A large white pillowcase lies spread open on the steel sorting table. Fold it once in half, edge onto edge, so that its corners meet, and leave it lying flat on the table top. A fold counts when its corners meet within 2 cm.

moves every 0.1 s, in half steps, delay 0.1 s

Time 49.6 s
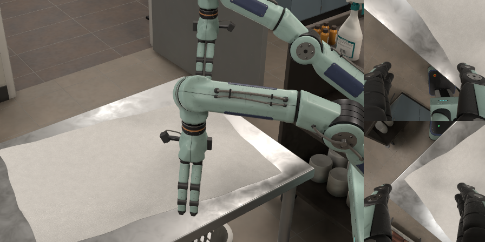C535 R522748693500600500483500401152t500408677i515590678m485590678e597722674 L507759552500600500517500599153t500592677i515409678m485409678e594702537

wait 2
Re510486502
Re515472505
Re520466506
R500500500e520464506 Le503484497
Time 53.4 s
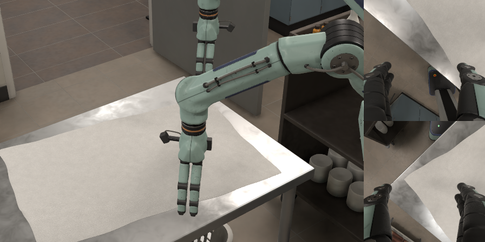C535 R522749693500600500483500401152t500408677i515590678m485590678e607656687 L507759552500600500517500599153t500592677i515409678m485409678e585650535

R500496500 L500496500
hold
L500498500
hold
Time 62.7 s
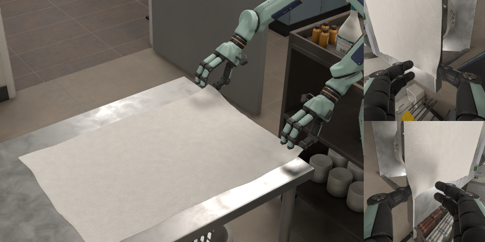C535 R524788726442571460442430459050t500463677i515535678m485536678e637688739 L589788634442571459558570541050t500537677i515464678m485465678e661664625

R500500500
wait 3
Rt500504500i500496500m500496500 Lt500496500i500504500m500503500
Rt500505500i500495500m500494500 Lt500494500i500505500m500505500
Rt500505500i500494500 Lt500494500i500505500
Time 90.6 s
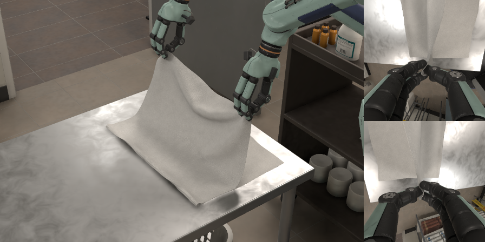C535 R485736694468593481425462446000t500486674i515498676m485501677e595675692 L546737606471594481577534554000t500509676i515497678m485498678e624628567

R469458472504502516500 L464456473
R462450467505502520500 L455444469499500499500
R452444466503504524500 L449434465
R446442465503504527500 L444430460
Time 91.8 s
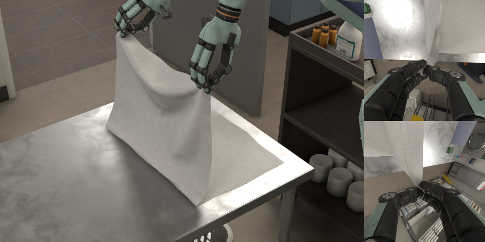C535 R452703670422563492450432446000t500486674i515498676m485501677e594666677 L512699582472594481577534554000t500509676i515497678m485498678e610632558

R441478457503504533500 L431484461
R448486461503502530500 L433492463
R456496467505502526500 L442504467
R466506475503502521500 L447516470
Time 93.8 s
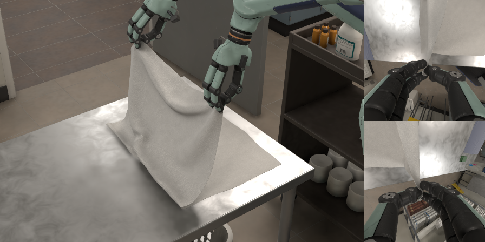C535 R467721682444582487435446447000t500486674i515498676m485501677e595670685 L527723593472594480577534554000t500509676i515497678m485498678e617629562

R511514509 L518510511
hold
hold
hold
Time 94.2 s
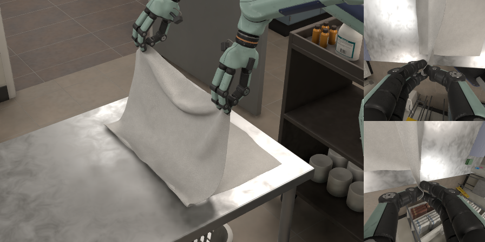C535 R469724683447584486433448447000t500486674i515498676m485501677e594671685 L530725595473594480577534554000t500509676i515497678m485498678e618629562

L500500500
hold
hold
hold
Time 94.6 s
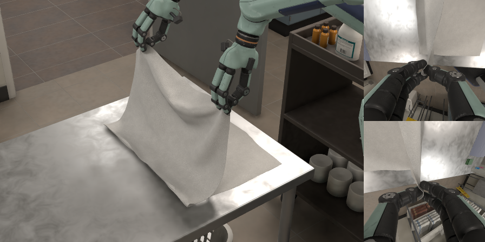C535 R469724683447584486433449447000t500486674i515498676m485501677e594671685 L530725596473594480577534554000t500509676i515497678m485498678e618629562

hold
hold
hold
hold
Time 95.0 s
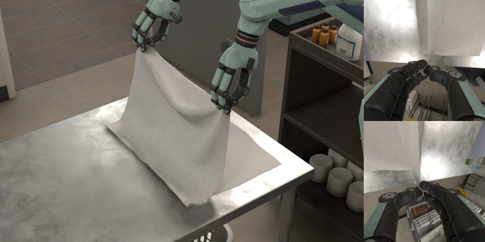C535 R469724683447584486433449447000t500486674i515498676m485501677e594671685 L530725595473594480577534554000t500509676i515497678m485498678e618629562

hold
hold
hold
hold
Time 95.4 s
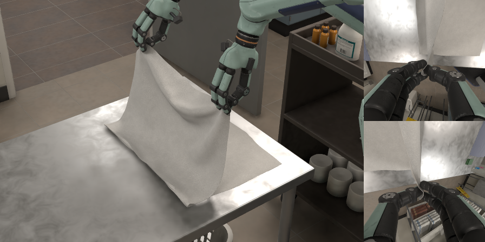C535 R469724683447584486433449447000t500486674i515498676m485501677e594671685 L530725595473594480577534554000t500509676i515497678m485498678e618629562

hold
hold
hold
hold
hold
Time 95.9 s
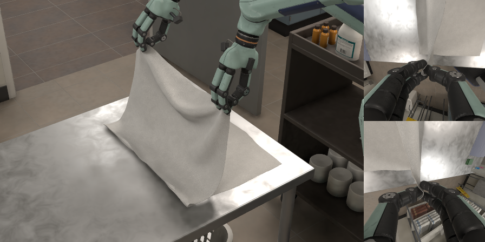C535 R469724683447584486433449447000t500486674i515498676m485501677e594671685 L530725595473594480577534554000t500509676i515497678m485498678e618629562

hold
hold
hold
hold
hold
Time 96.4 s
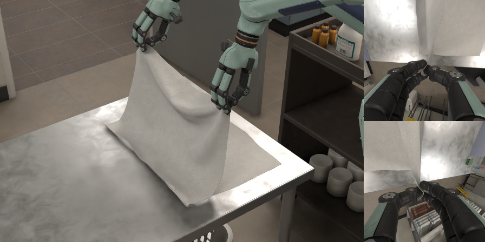C535 R469724683447584486433449447000t500486674i515498676m485501677e594671685 L530725595473594480577534554000t500509676i515497678m485498678e618629562

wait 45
Ri500487493
hold
hold
hold
hold
hold
hold
hold
hold
hold
hold
hold
hold
hold
hold
hold
hold
hold
hold
hold
hold
hold
hold
hold
hold
hold
hold
hold
hold
hold
hold
hold
hold
hold
hold
R493488493501500504500 L492486494
R484476485501502510500 L479472486
R473464476501502516500 L468460478
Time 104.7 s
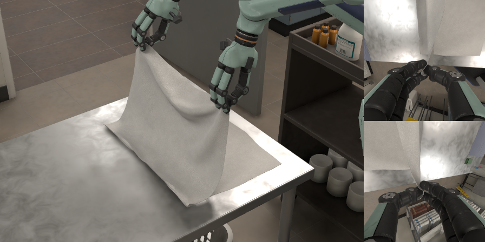C535 R467721682444582487434447447000t500487674i515498676m485502678e594670685 L528722594473594480577534554000t500509676i515497678m485498678e617629562

R463458469502502520500 L463452472501500501500
R455452463503502524500 L456444467
R451448458505502528500 L451440461
R448450456503504530500 L442444458
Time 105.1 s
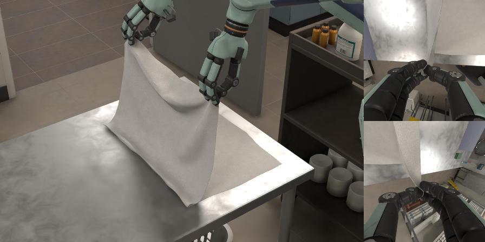C535 R458711675431572489443438446000t500487674i515498676m485502678e594668680 L519711588472594481577534554000t500509676i515497678m485498678e615630559

R445458458503504533500 L438450459
R445468458503504533500e495500486 L438458459499502501500
R449476460503504533500 L438462459
R452482460504504531500 L439474461
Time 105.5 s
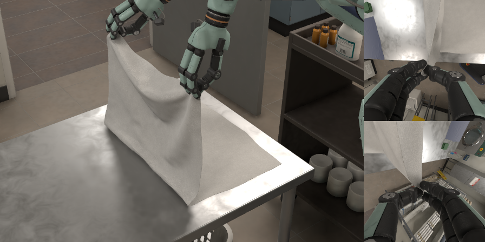C535 R447704667419558493455429447000t500487674i515498676m485502678e593668677 L507702580472594481577534553000t500509676i515497678m485498678e609632558

R453488464505502528500 L441488462
R457498469503502524500 L445508464
R464504476502502520500 L453520467
R478504485501502513500 L467524476
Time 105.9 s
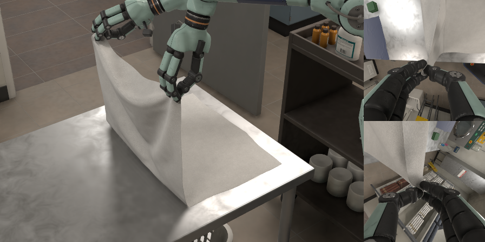C535 R437702659409540495469423445000t500487674i515498676m485501677e589671669 L494702571472594480577534553000t500509676i515497678m485498678e598639558

R492506494 L479524484
R508504506499500496500 L499520499
R523506519499498487500 L521518514
R537506531498498477500 L541514527
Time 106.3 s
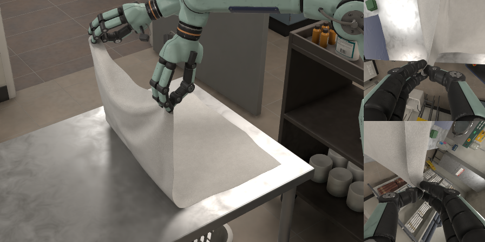C535 R438704660410542495467423445000t500487674i515498676m485501677e589671670 L493707570472594481577534553000t500509676i515497678m485498678e598639558

R548510540495496472500 L555514533
R555520545494496467500 L562522541
R559530549496496466500 L565532544
R562538546496494466500 L566540548
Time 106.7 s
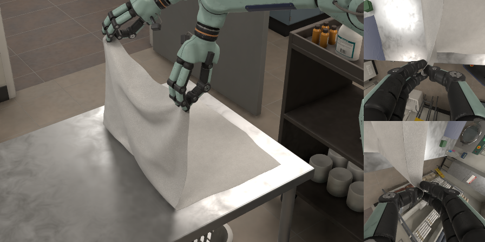C535 R449708669421561492452430447000t500487674i515498676m485501678e593669678 L505712579471594480577535553000t500509676i515497678m485498678e607634558

R561540545496494466500 L568544546
R555542542497496467500 L568544546
R548542537497496470500 L565542544
R543540531495498474500 L558538539
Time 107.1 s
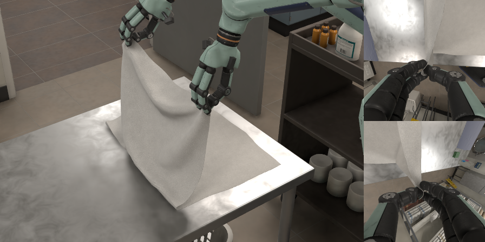C535 R461717678436576488439441447000t500487674i515498676m485501678e594670683 L519721588471594480577535553000t500509676i515497678m485498678e614630560

R536536530497498479500 L553534533
R527528524499498484500 L541528527
R522522518499498487500 L532522520
R514512509 L518512511
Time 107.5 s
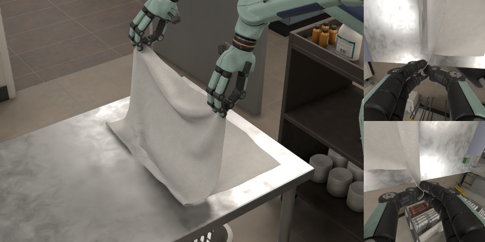C535 R468723683446583485434447447000t500487674i515498676m485502678e593672686 L529727594471594480577535553000t500509676i515497678m485498678e617629562

hold
L500500500
hold
hold
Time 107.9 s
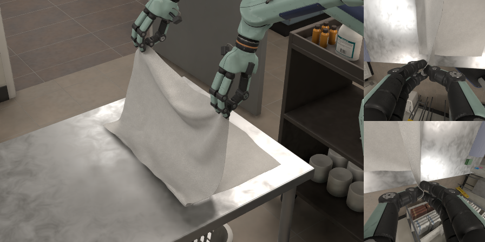C535 R468724683447584485433448447000t500487674i515498676m485502678e593672686 L529728595471594480577535553000t500509676i515497678m485498678e618629562

hold
hold
hold
hold
